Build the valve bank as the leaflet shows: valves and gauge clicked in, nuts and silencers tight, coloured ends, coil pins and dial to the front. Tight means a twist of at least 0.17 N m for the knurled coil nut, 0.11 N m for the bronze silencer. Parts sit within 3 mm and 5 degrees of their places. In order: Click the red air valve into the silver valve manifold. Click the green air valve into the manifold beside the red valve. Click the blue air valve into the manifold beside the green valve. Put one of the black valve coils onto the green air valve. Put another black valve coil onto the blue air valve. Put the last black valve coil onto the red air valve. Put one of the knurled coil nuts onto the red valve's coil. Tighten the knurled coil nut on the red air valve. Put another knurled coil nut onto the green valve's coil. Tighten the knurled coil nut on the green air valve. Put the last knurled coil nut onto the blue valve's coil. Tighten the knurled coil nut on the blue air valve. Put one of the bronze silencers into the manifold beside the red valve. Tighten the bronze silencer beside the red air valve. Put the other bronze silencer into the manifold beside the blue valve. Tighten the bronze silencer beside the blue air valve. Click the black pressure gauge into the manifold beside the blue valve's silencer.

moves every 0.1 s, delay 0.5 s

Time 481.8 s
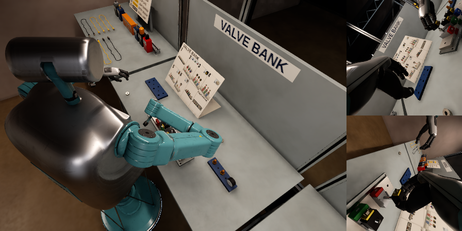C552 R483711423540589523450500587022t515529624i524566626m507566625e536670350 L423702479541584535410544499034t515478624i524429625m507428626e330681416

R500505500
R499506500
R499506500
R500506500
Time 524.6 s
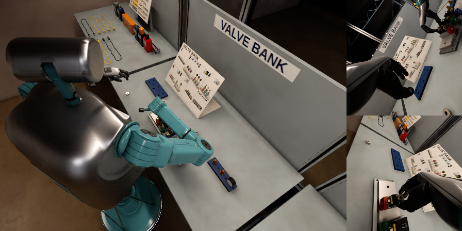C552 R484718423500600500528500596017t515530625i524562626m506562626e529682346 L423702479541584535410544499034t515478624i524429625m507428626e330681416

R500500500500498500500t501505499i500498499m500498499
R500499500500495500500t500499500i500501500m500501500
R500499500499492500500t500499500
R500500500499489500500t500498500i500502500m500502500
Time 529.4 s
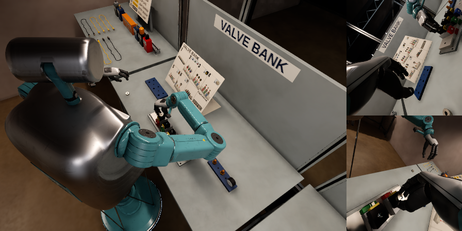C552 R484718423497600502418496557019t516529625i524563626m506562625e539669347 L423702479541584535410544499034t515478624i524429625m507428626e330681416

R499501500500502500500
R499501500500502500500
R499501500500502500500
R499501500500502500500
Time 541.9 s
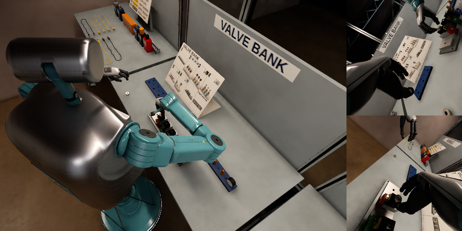C552 R484715423500600500463500593029t515525624i524569625m507569626e539670345 L423702479541584535410544499034t515478624i524429625m507428626e330681416

R500505500501483501500
R500505500501483502500t500502500i500498500m500497500
R500505500502483502500t500508500i500492500m500494500
R500504500502484502500t500510500i500490500
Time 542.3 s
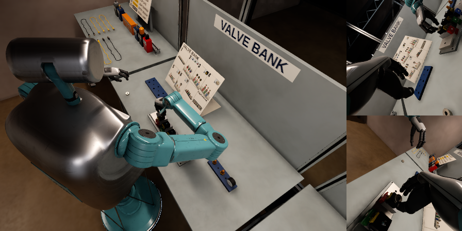C552 R484715423500600500439500579028t515525624i524568625m507568626e541667346 L423702479541584535410544499034t515478624i524429625m507428626e330681416

R500503500501490501500t500504500i500495500m500494500
R501502500500498500500t500498500i500501500m500494500
Rt501513496i499493498m500494498
R501502500499502500500t502527490i498487495m499490494
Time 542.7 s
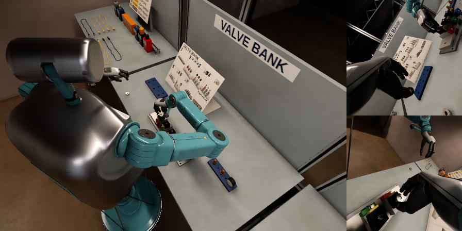C552 R484717423497600502421497562024t515527624i524566625m507566626e541666348 L423702479541584535410544499034t515478624i524429625m507428626e330681416

R500501500500502500500t504537484i497482493m499486492
R500500500500502500500t503529489i497486495m499489494
R500500500500502500500t502524491i497488496m499491496
R500500500500502499500
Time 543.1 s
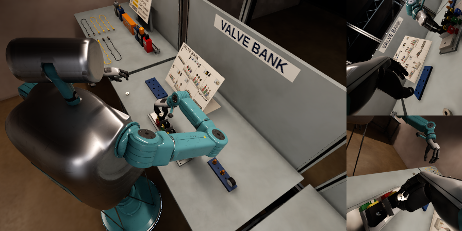C552 R484718423496600503417495555019t515529625i524563626m507561626e540666348 L423702479541584535410544499034t515478624i524429625m507428626e330681416

R500500500500502500500t503524491i498487496
R500500501500502500500
R500500501500502500500
R500500500500503500500
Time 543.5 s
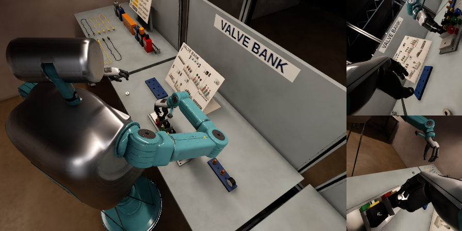C552 R484718423496600502418496557016t515531624i524562625m506561625e541666348 L423702479541584535410544499034t515478624i524429625m507428626e330681416

R500500500500509500500
R500500500500516500500
R500500500500519500500
R500500500500519500500t506525491i497487495m500488495e500503493
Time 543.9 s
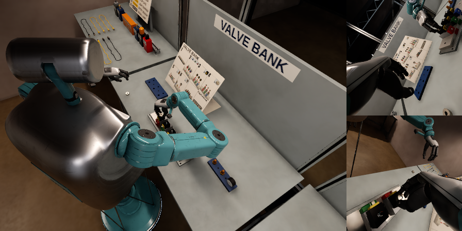C552 R484718423497600502420496560016t514531624i525562626m505562625e541666347 L423702479541584535410544499034t515478624i524429625m507428626e330681416

R500500501500519500500t508528489i496485494m500486494
R500500501500519500500t509531487i496483493m500485493
R501500501501519499500t511532485m500484492
R501500501501518499500
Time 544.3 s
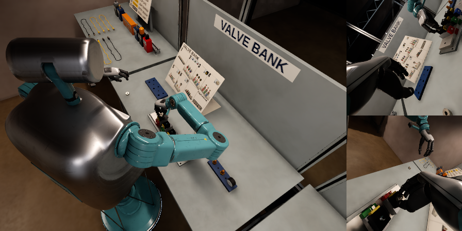C552 R484718423497600503433496574015t512532624i525562626m505562625e541667345 L423702478541584535410544499034t515478624i524429625m507428626e330681416

R500500500500511500500t513532486i496483493m499486494
hold
R500500500500501500500t515532486i496482493
hold
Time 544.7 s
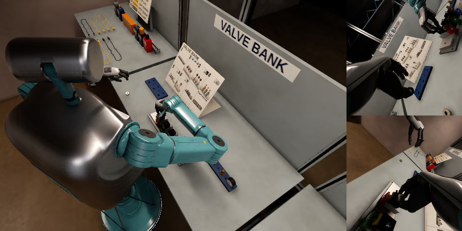C552 R484718423498600503453496588014t509532623i525561625m506561625e540669343 L423702478541584535410544499034t515478624i524429625m507428626e330681416

Rt516531486m501489494
Rt515530487
Rt515528488m501491495
R498499500500497500500t507515496i497490497m500495498
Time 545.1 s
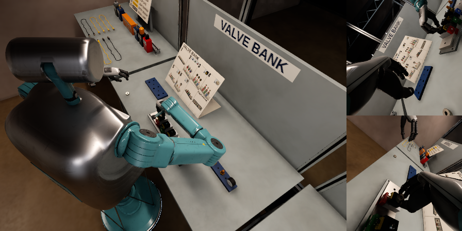C552 R484718423499600504465496593012t508533623i525561625m505559624e539672342 L423702479541584535410544499034t515478624i524429625m507428626e330681416

R498500499500490500500t499500500i500499500m499500500
R498500499499487500500t499499500i500501500m499501500
R498499500498488500500i500501500m499502500
R499498500497495499500t500499500i500502500m500502500
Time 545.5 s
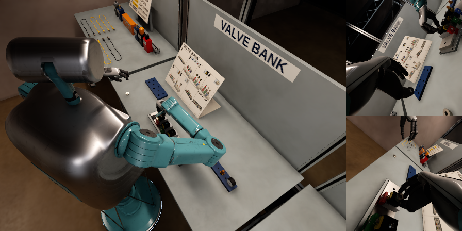C552 R485718424499600504465496594012t511533623i526562626m506558624e539672342 L423702479541584535410544499034t515478624i524429625m507428626e330681416

R499496500497503499500t500499500i500503500m500503500
R499493501498510499500t502493499i499506499m500508500
R499492501499513499500t504493500m501509500
R500494500500511500500t504495501i498503500m501506501
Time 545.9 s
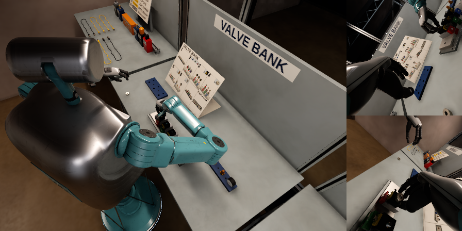C552 R484718423499600503451497587017t510530624i526564626m505560625e540669343 L423702479541584535410544499034t515478624i524429625m507428626e330681416

R501497500t503499501
R501499500500502500500i499500500
Rt501501500m501500500
Rt501500500
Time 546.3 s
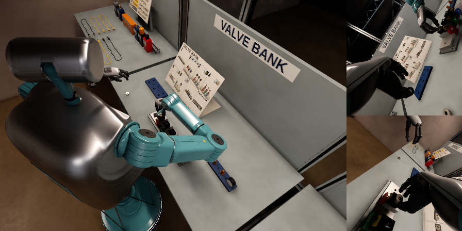C552 R484716423500600500461500592028t511526623i525568625m505567625e539670345 L423702479541584535410544499034t515478624i524429625m507428626e330681416

R500501500500497500500t501501500i500499500m500499500
R500501500500494500500m500499500
R500500500500488500500
R500500500500480500500
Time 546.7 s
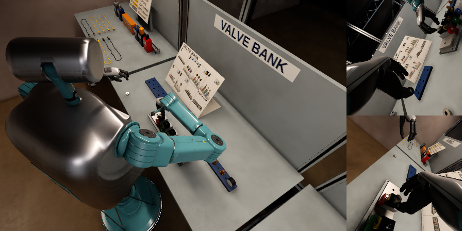C552 R484715424500600500466500594030t514524624i524569625m506570625e539670345 L423702479541584535410544499034t515478624i524429625m507428626e330681416

R501501500501478500500
R501503500501480501500
R500504500501482501500
R500505500501482501500
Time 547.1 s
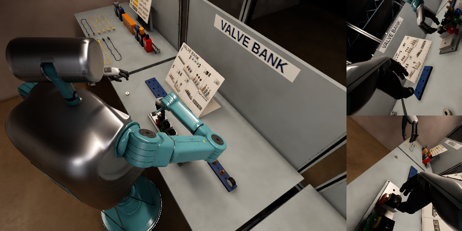C552 R484715423500600500457500590029t515525624i524568625m506569625e540669345 L423702479541584535410544499034t515478624i524429625m507428626e330681416

R500505500501483501500t500506500i500495500m500494500e501495506
R500505500501483502500t500510500i500490500m500489500
R500503500501487502500t501508498i499496499m500496498
R500502500t502519494i499492497m500493496
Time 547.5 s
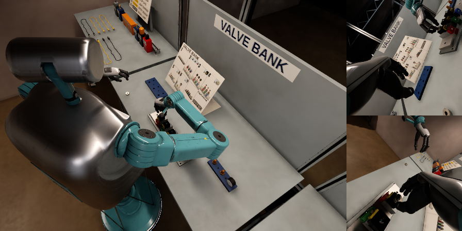C552 R484716423499600501432499573029t515525624i524568625m506569625e541666346 L423702479541584535410544499034t515478624i524429625m507428626e330681416

R500502500500500500500t503530487i498487495m499489494
R500501500500502500500t503532486i498485494m499487494
R499500500500502500500i497484494m499487494
R499500500500502500500m500486494
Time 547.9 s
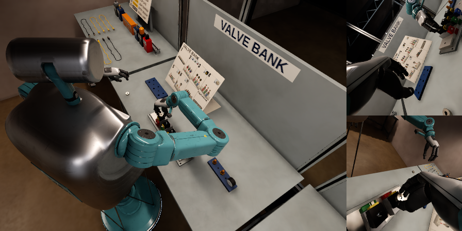C552 R484718423496600502417496555019t515529625i524563626m506562626e541664349 L423702479541584535410544499034t515478624i524429625m507428626e330681416

R499501500500502500500
R499501500500502500500t504531486
R499501500500502500500
R499501500500502499500
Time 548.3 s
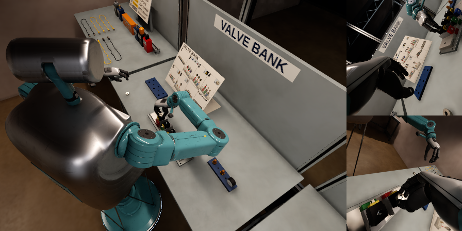C552 R484718423496600502417496556016t515532624i524563625m506562624e541665348 L423702479541584535410544499034t515478624i524429625m507428626e330681416

R499501500500502499500
R499501500500502500500
R500501500500506500500
R500501500499513500500
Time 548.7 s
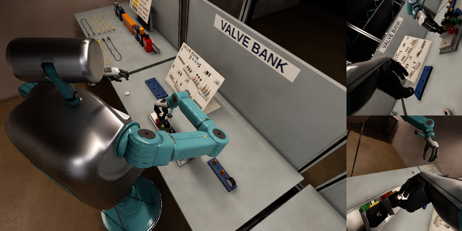C552 R484718423496600503419495558016t515532624i524563625m507562624e541665348 L423702479541584535410544499034t515478624i524429625m507428626e330681416

R499502500499518500500
R500502500500519500500
R500502500500519500500
R500505500500519500500t507525489i498491497m498487494
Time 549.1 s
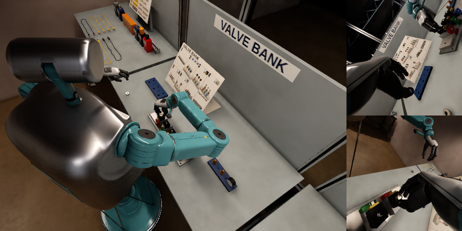C552 R484718423497600503422496562016t514532624i524563625m507562625e541665347 L423702479541584535410544499034t515478624i524429625m507428626e330681416

R500505500500520500500
R501505500500520500500t508524489i499491497
R502505500500516500500
hold
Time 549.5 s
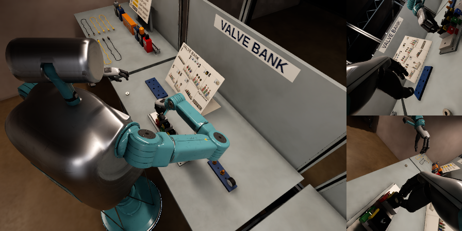C552 R484717423498600504440496580006t511538622i523558623m507561624e541667344 L423702478541584535410544499034t515478624i524429625m507428626e330681416

R501505500499503500500
hold
hold
R500500500500500500500
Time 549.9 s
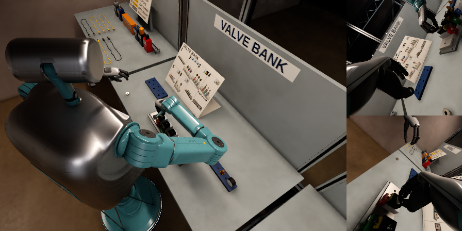C552 R484717423499600505461495592005t508539621i523557623m506561624e540670342 L423702478541584535410544499034t515478624i524429625m507428626e330681416

hold
hold
hold
R501503501499495500500t510521490
R501504501499488499500t509510496i499499499m500495497
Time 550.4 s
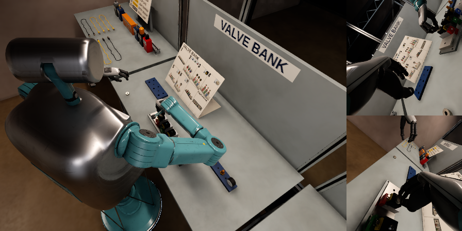C552 R484717423498600504464495593005t508539621i524557623m506560624e539671342 L423702478541584535410544499034t515478624i524429625m507428626e330681416

R501504500499487499500t507493502i500507501m500504500
R500503500498491499500t506486503i501511502m500509501
R500501501497500499500t506483503i501512502m500510501
R499499500497507499500t506482503i500508501m500507501
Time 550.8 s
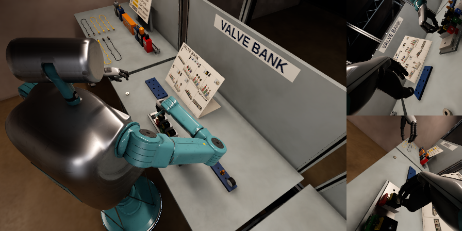C552 R484717423498600505464495593005t508539621i524557623m506560624e539671342 L423702479541584535410544499034t515478624i524429625m507428626e330681416

R499497498498512499500t505484503i499503501m500502501
R500493500499513499500t502495501i499500500
R500495500500509500500t499502500
R500498500t498505500
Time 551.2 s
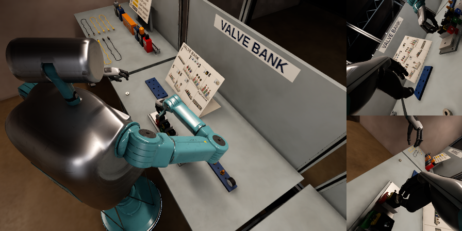C552 R484717424499600503450497586015t512535622i524565625m506565624e540668344 L423702479541584535410544499034t515478624i524429625m507428626e330681416

hold
Rt499502500
R500500500500499500500t500502499i500499500m500499499
R500500500500496500500
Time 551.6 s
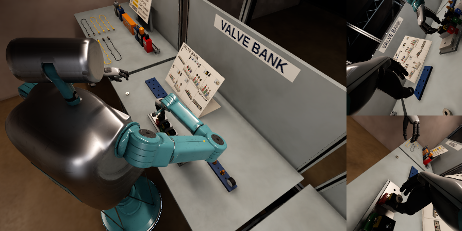C552 R484715423500600500464500593035t517519625i524570625m506570626e539670345 L423702478541584535410544499034t515478624i524429625m507428626e330681416

R500500500499491500500t500501500m500499500
R500500500500484500500
R501501501500478500500
R501503500500478500500
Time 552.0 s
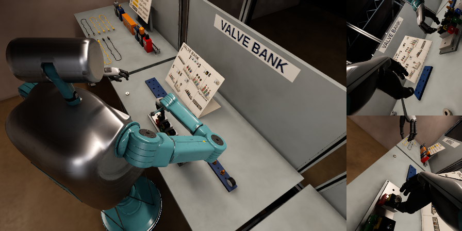C552 R484715423500600500465500594030t515524625i524569625m506569626e539670345 L423702479541584535410544499034t515478624i524429625m507428626e330681416

R501504500501481501500
R500505500501482501500
R500505500502483501500t500503500i500498501m500497500
R500505500501483502500t500506500i500493501m500495500
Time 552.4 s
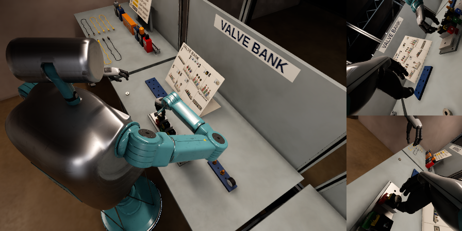C552 R484715423500600500445500584029t515525625i524568625m506568626e541667346 L423702479541584535410544499034t515478624i524429625m507428626e330681416

R501505500501484502500i500490500m500495500
Rt500505500i500493500m500494500
Rt499500500i500498499m500494500
R500501500500501500500t500507498i499494498m500497499
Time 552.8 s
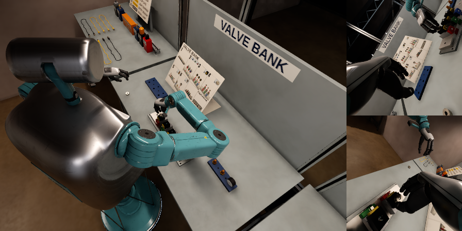C552 R484717423499600502425498566028t515526625i524568625m506568626e541665347 L423702479541584535410544499034t515478624i524429625m507428626e330681416

R500501500500502500500t501521493i498488496m500493496
R501501500500502500500t502528490i497485495m500491495
R500501500500502500500t502526490m500491495
R500500500500502500500i497485495
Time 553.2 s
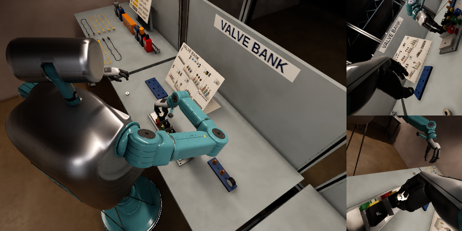C552 R484718423497600502416496555019t516529625i524563627m506562626e541665349 L423702479541584535410544499034t515478624i524429625m507428626e330681416

R500500500500502500500m499490496
R500500500500502500500
R500500500500502500500t503524491
R500500501500502500500m500490495
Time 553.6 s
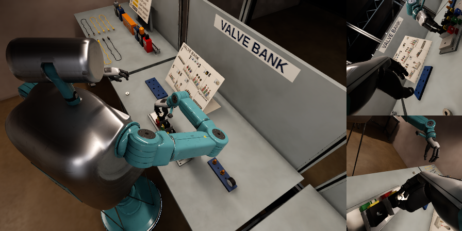C552 R484718423497600502418496557016t515530624i524562626m506561625e541665348 L423702478541584535410544499034t515478624i524429625m507428626e330681416

R500501501500503500500
R500501500500509500500e502498497
R500501500500516499500t504526490i497484494m499489495
R500500500500518499500t505529488i497483493m499487494
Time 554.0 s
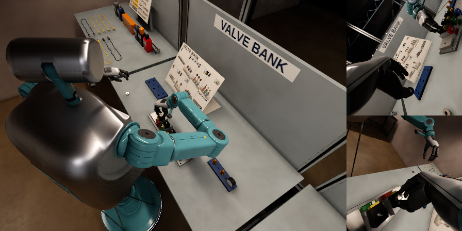C552 R484718423497600502420496559016t515531624i524562626m506561625e541665348 L423702479541584535410544499034t515478624i524429625m507428626e330681416

R500500500500519500500t506526490i497485494m499489495
R501501501500519500500t508529488i496484494m500487494
R501500501500519500500t510532486i495482493m500486493
R501500501500519500500t512534486m500485493
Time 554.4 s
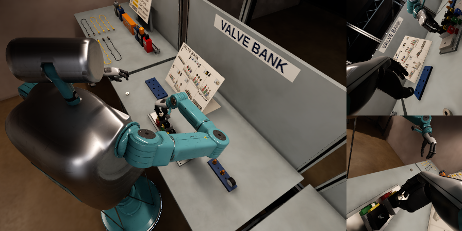C552 R484718423498600503428496569016t513531624i524561626m506561625e542665346 L423702479541584535410544499034t515478624i524429625m507428626e330681416

R501500501501518500500t513533485i496481492
R500500500501512500500i496480492
Rt514531486m499487494
Rt514529488i495482493m499488495
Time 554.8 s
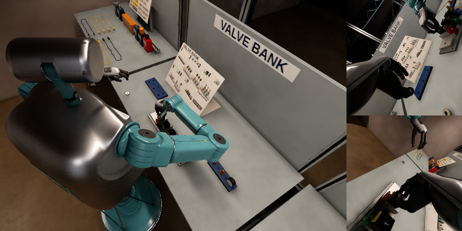C552 R484718423498600503446497584014t510532623i525560625m506561625e541667344 L423702478541584535410544499034t515478624i524429625m507428626e330681416

Rt515528489
R499500500499499500500t512522493i497486495m499491496
R499500500499493500500t504508499i499495499m500497499
R499500500500488500500t499500500i499501500m500501500
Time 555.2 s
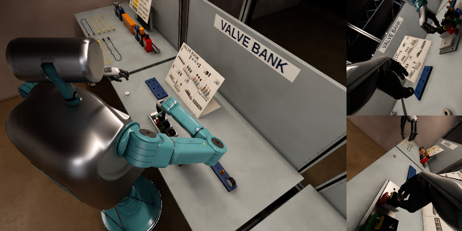C552 R485718423499600504465496594013t509533623i525561626m506560624e539671342 L423702479541584535410544499034t515478624i524429625m507428626e330681416

R500500500499488499500t500499500i500502500
R500499500498491499500t500499499i500502500m500502500
R499497501498499499500t500499499i500502499m500503499
R499495501498507499500t501495500i499506500m500506500
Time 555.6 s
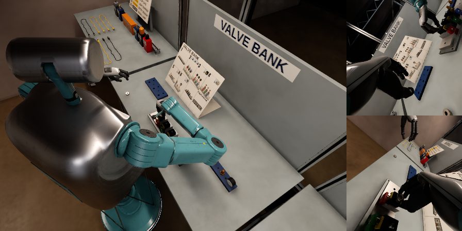C552 R484718423499600504463496593014t509532624i525561626m506560625e539671342 L423702479541584535410544499034t515478624i524429625m507428626e330681416

R500493500498512499500t504493500i499506499m500508500
R500492500499513500500t505495501m500505501
R500495500500509500500
Rt503500500
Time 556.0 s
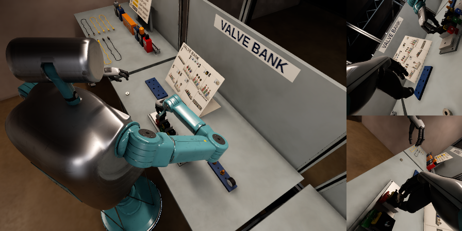C552 R484718423499600502449498586019t509529624i525564626m506562625e541668344 L423702479541584535410544499034t515478624i524429625m507428626e330681416

Rt502501500
hold
R500500500500499500500t501501500i500499500
R500500500500496500500t501504499m500498499
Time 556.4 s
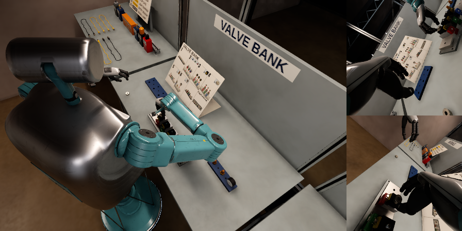C552 R484715423500600500465500594031t513523624i524570625m506569625e539669345 L423702479541584535410544499034t515478624i524429625m507428626e330681416

R500500500500491500500t500501500m500499500
R501500500500484500500t500505499i500499500m500498499
R501500500500479500500t501511498i499495499m500495499
R500502500500478500500t501517495i499492498m500492497
R500504500501481501500t500496501i500501500m500502501e503491505
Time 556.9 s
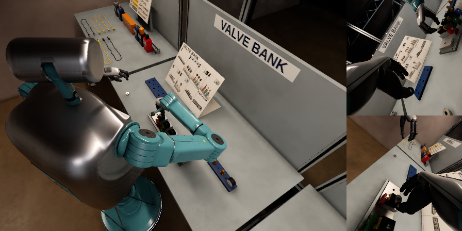C552 R484715423500600500465500594030t515524624i524570625m506569625e539669345 L423702479541584535410544499034t515478624i524429625m507428626e330681416

R500505500502483502500
R501505500502483502500t499492503i501502501m500501502
R500505500501483502500t499500501i500493501m500496501
R500505500501484501500i500490500
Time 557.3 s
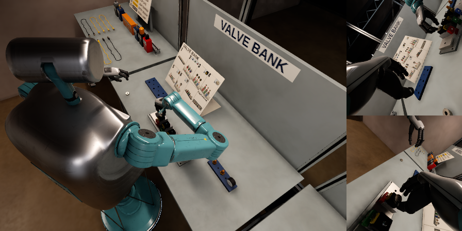C552 R484715423501600500442500582019t516532623i523566625m506565624e541665347 L423702479541584535410544499034t515478624i524429625m507428626e330681416

Rt500499500i500496500m500495500
Rt500502500m500499500
R501501500500501500500t501515496i499494498m500495497
R501501500500502500500t503528491i498488496m500490495
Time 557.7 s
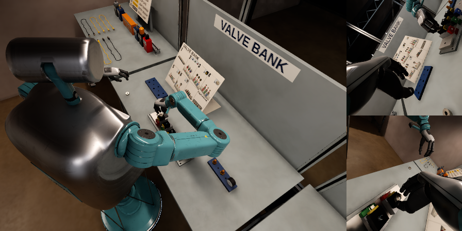C552 R484717423498600502425498566025t515528624i524568625m506567625e542664348 L423702479541584535410544499034t515478624i524429625m507428626e330681416

R500500500500502500500t503527490i497487496m499489495
R500500500500502500500t502524492
R500500500500502500500
R500500501500502500500i498486495
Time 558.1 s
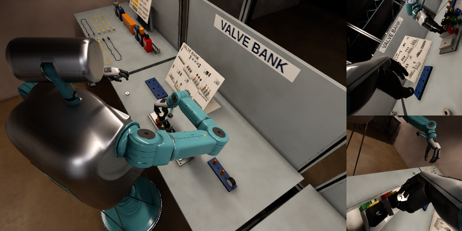C552 R484718423497600503416496555020t515527624i524563625m506562626e541664349 L423702479541584535410544499034t515478624i524429625m507428626e330681416

R500500501500502500500t503523491
R500500501500502500500t503525490i498486495
R500500501500502500500t504528488i497485494m500488494
R500500501500503500500t504525490i497486495m500489495
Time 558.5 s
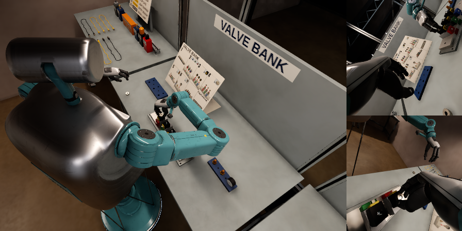C552 R484718423497600503418496557016t515531624i524563626m506561625e541664348 L423702479541584535410544499034t515478624i524429625m507428626e330681416

R500500501500509500500t504528488i497485494m500488494
R500500501500515500500t505531487i497483494m500486494
R500500500500519500500t506533485i497482493m500485493
R501500501501518500500t507533486
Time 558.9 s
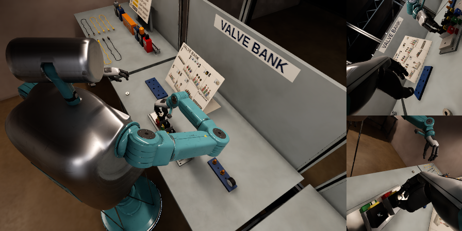C552 R484718423497600502420496560016t514531624i524562625m505561625e541664348 L423702479541584535410544499034t515478624i524429625m507428626e330681416

R501500501501512500500i497483494
Rt510532486
hold
hold
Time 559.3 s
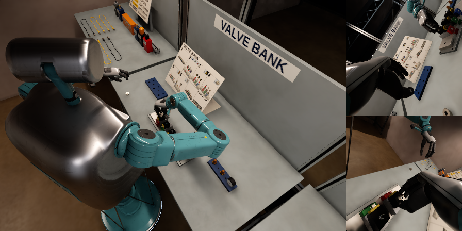C552 R484718423497600502427497569015t513531624i524562625m505561625e542665347 L423702478541584535410544499034t515478624i524429625m507428626e330681416

R501500501500507500500
R500500501500515500500t512531486
R500500501500519499500
R501500501500518499500
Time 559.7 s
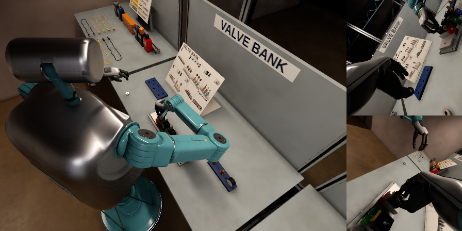C552 R484718423498600503441496580014t510532623i525560625m506561625e542666344 L423702478541584535410544499034t515478624i524429625m507428626e330681416

R500500501500512500500t514530487i495484493m499487494
R499500500t514529488
Rt514528488m500490495
Rt515528489m501492496
